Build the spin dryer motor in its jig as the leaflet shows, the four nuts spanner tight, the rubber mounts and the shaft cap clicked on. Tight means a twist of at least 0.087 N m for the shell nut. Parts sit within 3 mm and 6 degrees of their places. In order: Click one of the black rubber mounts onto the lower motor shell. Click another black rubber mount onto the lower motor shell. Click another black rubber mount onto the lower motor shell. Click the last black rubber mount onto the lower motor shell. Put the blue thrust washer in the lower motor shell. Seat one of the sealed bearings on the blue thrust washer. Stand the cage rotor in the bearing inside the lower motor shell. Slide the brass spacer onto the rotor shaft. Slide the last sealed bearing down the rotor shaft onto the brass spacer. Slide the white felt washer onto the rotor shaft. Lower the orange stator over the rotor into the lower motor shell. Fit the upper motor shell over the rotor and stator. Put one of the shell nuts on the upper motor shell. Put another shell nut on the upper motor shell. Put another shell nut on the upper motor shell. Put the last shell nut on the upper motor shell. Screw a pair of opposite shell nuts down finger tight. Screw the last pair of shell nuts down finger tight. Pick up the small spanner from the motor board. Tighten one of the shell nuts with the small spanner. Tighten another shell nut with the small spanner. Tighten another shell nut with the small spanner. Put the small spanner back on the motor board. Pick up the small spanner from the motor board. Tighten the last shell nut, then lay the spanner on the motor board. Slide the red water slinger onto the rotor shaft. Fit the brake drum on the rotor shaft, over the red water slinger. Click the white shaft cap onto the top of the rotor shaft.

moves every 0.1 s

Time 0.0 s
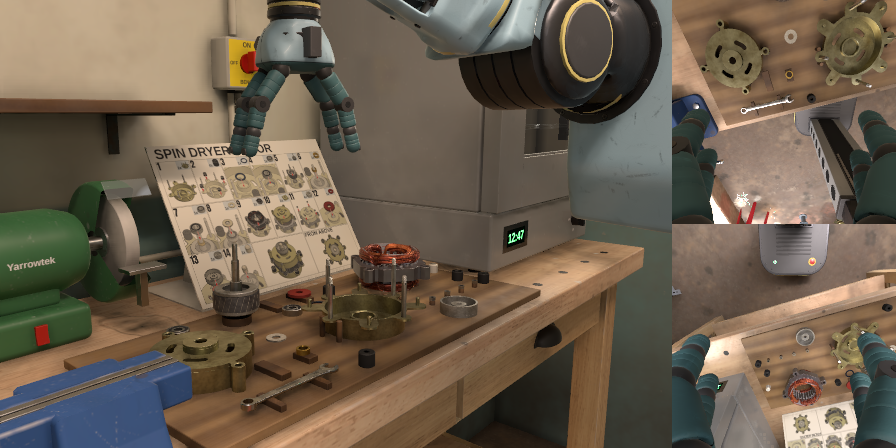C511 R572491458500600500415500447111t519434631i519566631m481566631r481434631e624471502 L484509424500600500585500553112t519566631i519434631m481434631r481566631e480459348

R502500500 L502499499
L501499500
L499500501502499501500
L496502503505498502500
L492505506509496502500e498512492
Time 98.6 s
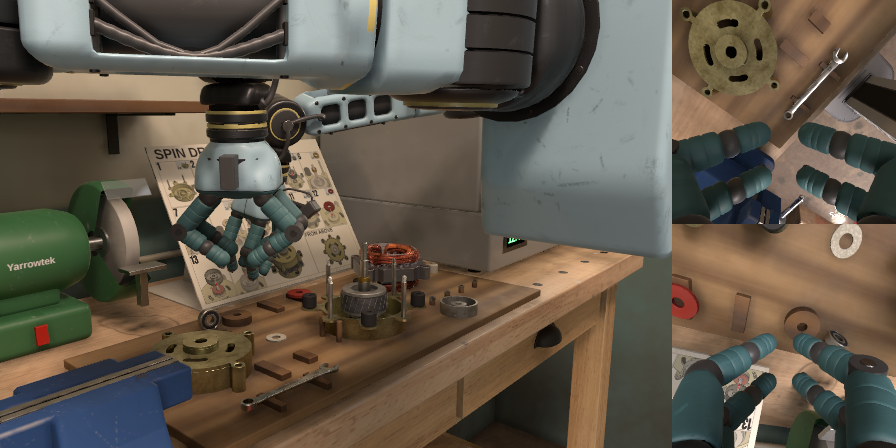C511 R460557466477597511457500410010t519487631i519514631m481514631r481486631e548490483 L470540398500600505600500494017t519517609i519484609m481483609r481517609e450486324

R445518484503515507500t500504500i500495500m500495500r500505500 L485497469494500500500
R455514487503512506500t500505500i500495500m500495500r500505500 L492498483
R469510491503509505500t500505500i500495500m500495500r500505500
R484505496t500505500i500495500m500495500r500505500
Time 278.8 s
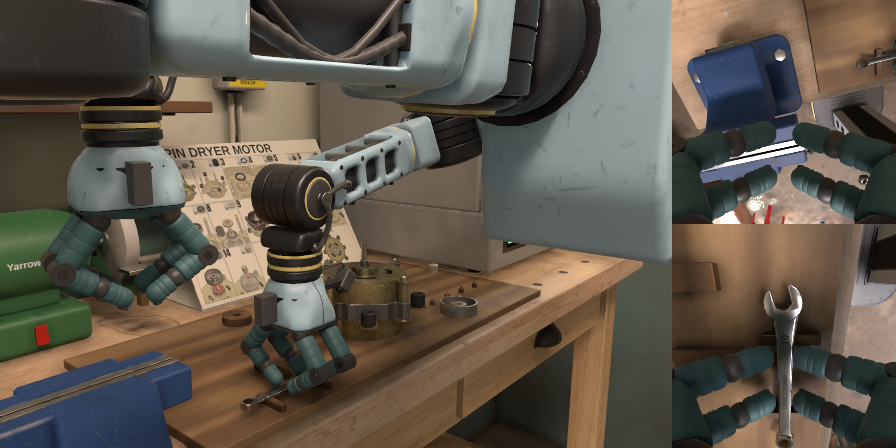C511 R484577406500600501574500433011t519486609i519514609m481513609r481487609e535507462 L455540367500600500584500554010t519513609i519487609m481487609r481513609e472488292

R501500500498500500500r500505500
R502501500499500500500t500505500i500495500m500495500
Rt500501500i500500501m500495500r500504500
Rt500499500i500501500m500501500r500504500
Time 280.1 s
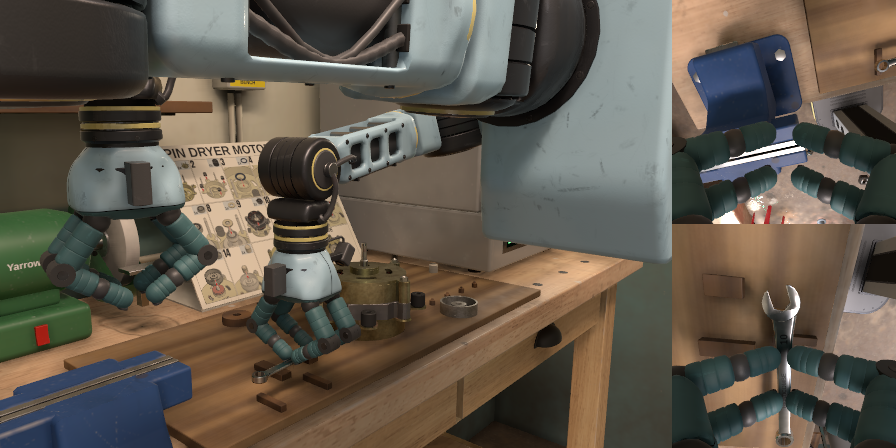C511 R487569410500600500583500444003t519491609i519510609m481509609r481491609e536503466 L455540367500600500584500554010t519513609i519487609m481487609r481513609e472488292

R520467530500466500500
R522470534500462500500t500505497i500493495m500493495r500507495
R523472535500460500500
R523474536501460499500t500505496i500491494m500492494r500508494
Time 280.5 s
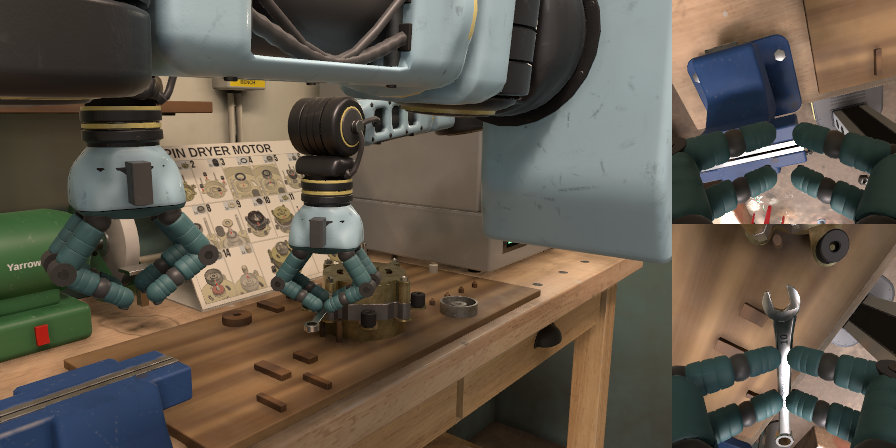C511 R494558422499600499599501485003t519491609i519510609m481509609r481491609e543497478 L455540367500600501584500554010t519513609i519487609m481487609r481513609e472488292

R524476536501460499500i500491493m500491493
R523479536501460499500
R523481536500460499500
R523483536500459499500
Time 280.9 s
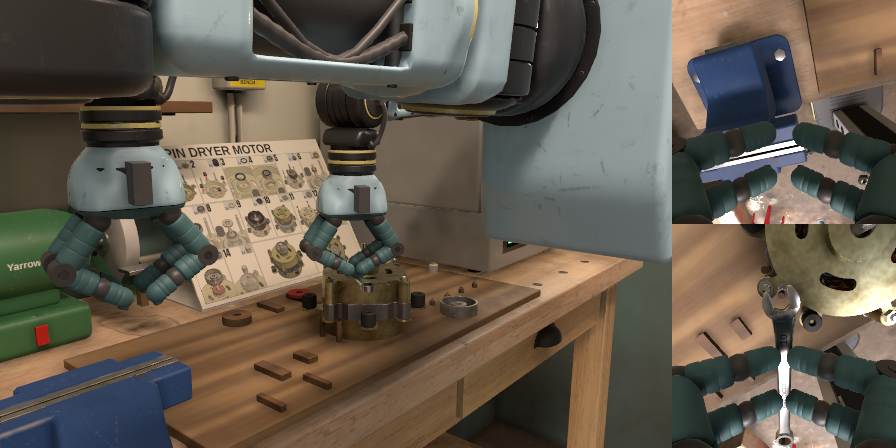C511 R501551434499600500595501532003t519491609i519510609m481509609r481491609e553491488 L455540367500600501584500554010t519513609i519487609m481487609r481513609e472488292

R524484536500459499500
R524485536500460499500
R523487535500460499500
R523489536501460500500
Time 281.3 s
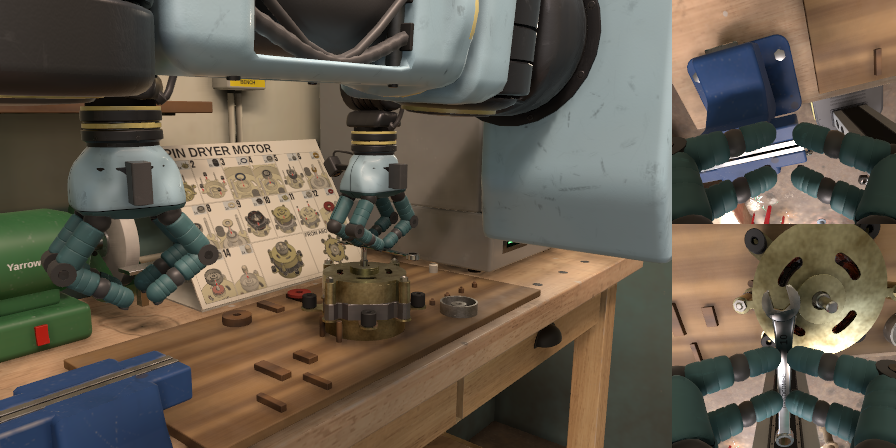C511 R509546446500600499569501572003t519491609i519510609m481509609r481491609e565489495 L455540367500600501584500554010t519513609i519487609m481487609r481513609e473488292

R523491536501460500500
R523495536501460500500
R523498536500460499500
R523503535500460499500
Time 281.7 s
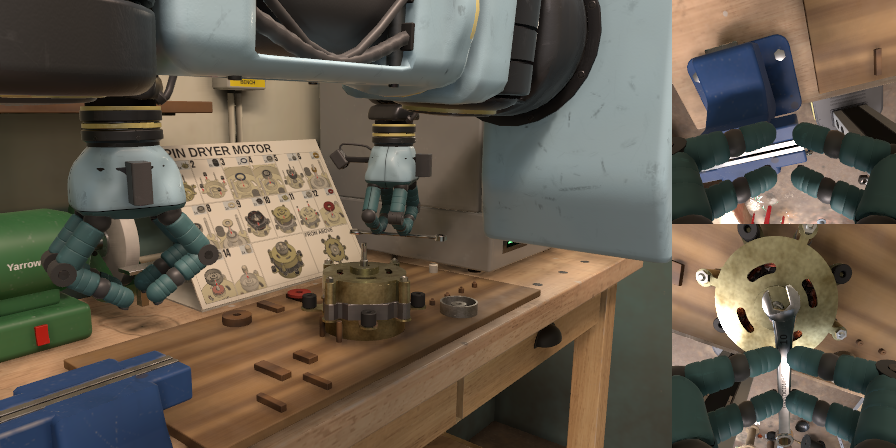C511 R516545459499600500528500596003t519491609i519510609m481509609r481491609e579488500 L455540367500600501584500554010t519513609i519487609m481487609r481513609e473488292

R523508535500460499500
R523513535500461499500
R523517535501461500500
R523520534501462500500
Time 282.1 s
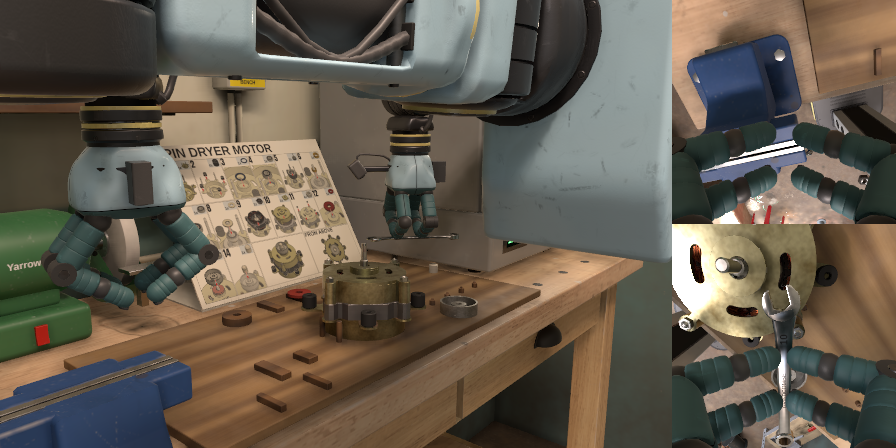C511 R523550471500600500482500598003t519491609i519510609m481509609r481491609e592489502 L455540367500600501584500554010t519513609i519487609m481487609r481513609e473488292

R521521531501464500500
R518518526500470500500
R514513520500477500500
R508508512500486500500
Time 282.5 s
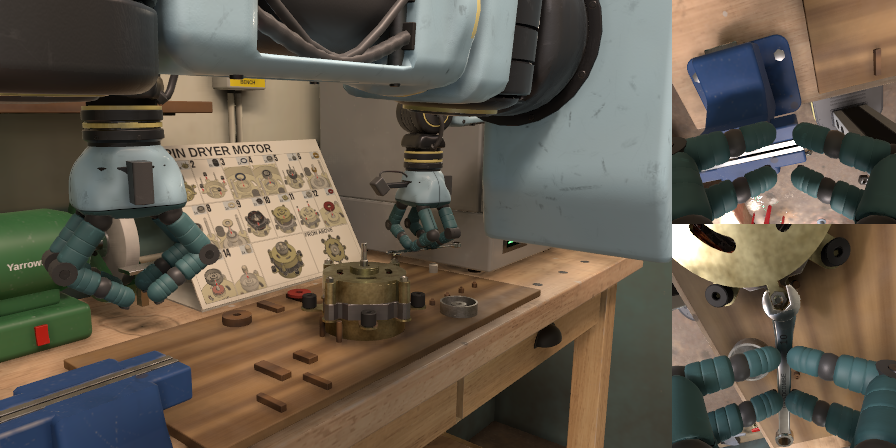C511 R529556480500600499449500586003t519491609i519510609m481509609r481491609e602491502 L455540367500600500584500554010t519513609i519487609m481487609r481513609e472488292

R504503505
hold
hold
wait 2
R501499500
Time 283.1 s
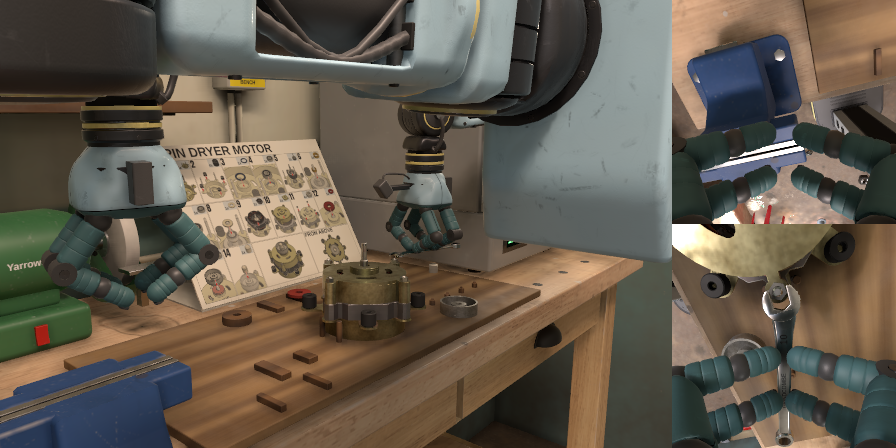C511 R530556480500600500447500585003t519491609i519510609m481509609r481491609e603492501 L455540367500600500584500554010t519513609i519487609m481487609r481513609e472488292

R500499502500496500500e497497500
R499500504501492500500e496497500
R499500506501490500500e496498500
R499500506500489500500e497499500
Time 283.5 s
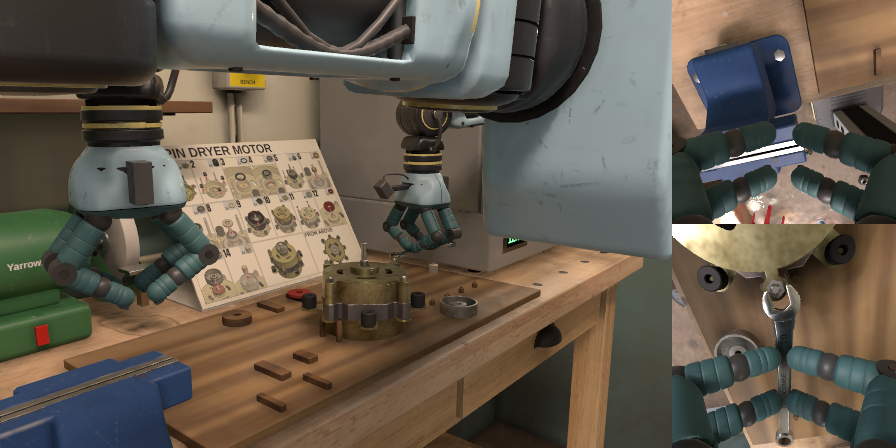C511 R529556482500600500440500580003t519491609i519510609m481509609r481491609e602491501 L455540367500600500584500554010t519513609i519487609m481487609r481513609e472488292

R499500506500489500500
R498499506500488500500
R499500506501490500500
R501501505t500506496m500490492
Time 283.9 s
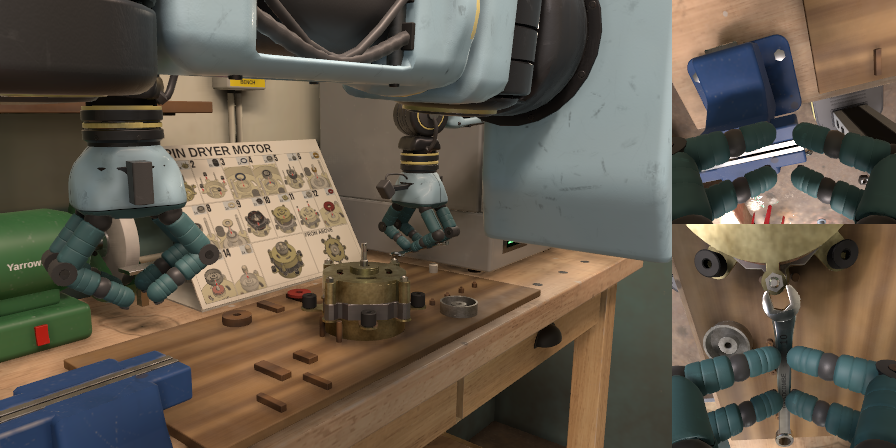C511 R528556484500600500430500571003t519491609i519510609m481509609r481491609e602491502 L455540367500600500584500554010t519513609i519487609m481487609r481513609e472488292

R502503504
R502504502
R501504500
R501502498
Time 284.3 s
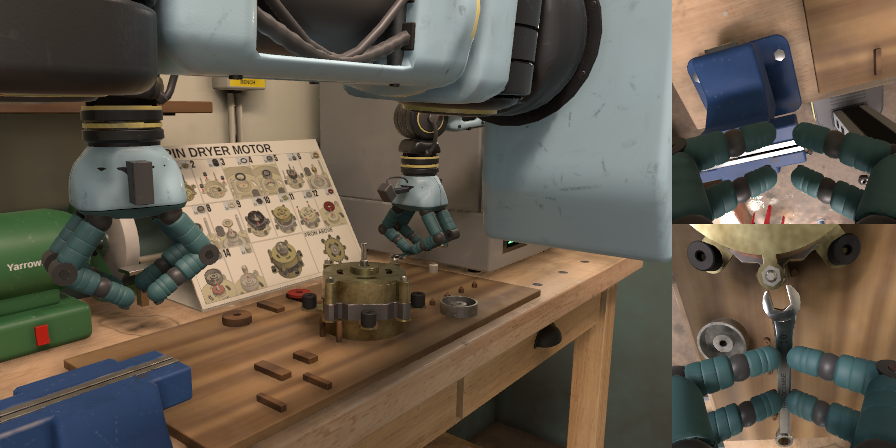C511 R528558485500600501429500570003t519491609i519510609m481509609r481491609e602491502 L455540367500600500584500554010t519513609i519487609m481487609r481513609e472488292

R500501498
R500500498
R501500498
hold
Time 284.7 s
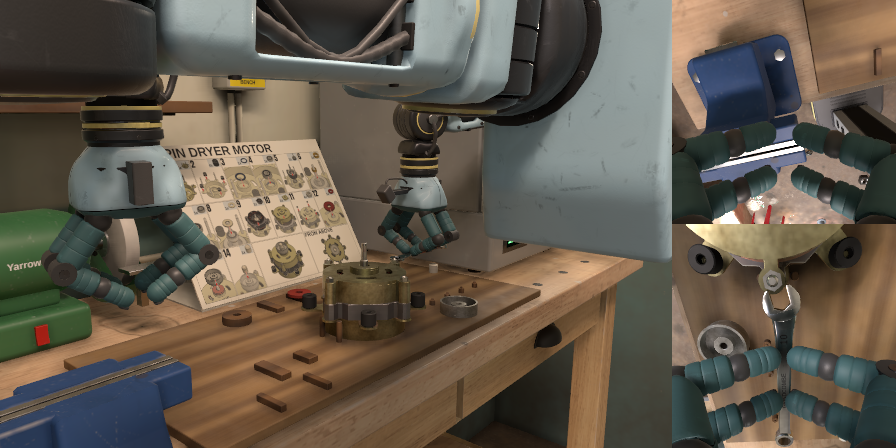C511 R528558484500600501429500570003t519491609i519510609m481509609r481491609e602491502 L455540367500600500584500554010t519513609i519487609m481487609r481513609e472488292

R503499498499501500500
R503499497499504500500
R503499496500506500500
R503500496500508500500
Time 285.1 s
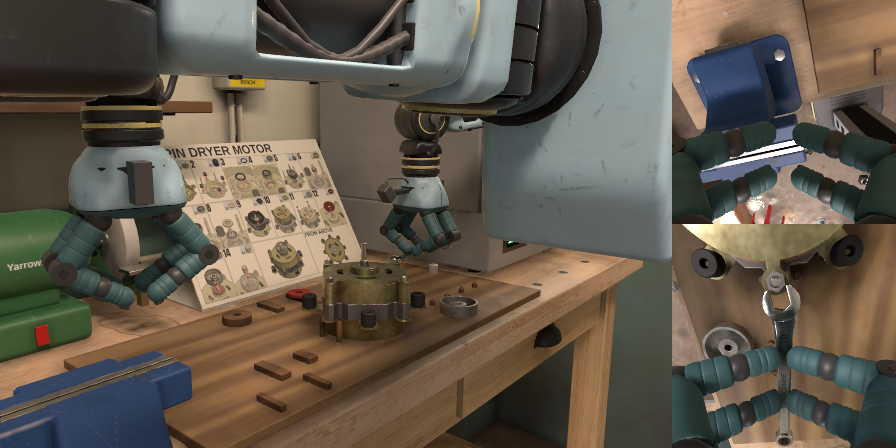C511 R529558484500600500433500574003t519491609i519510609m481509609r481491609e602491502 L455540367500600500584500554010t519513609i519487609m481487609r481513609e472488292

R503500496500508500500
R503500496500507500500
R502499496500505500500
R501499497500503500500
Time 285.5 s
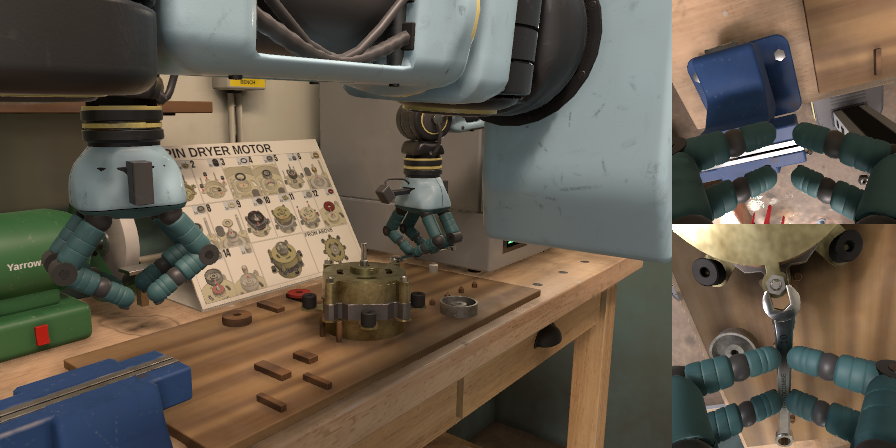C511 R529558482501600500438500579003t519491609i519510609m481509609r481491609e602491501 L455540367500600500584500554010t519513609i519487609m481487609r481513609e472488292

R500499497500502500500
hold
R499500497
R498500497
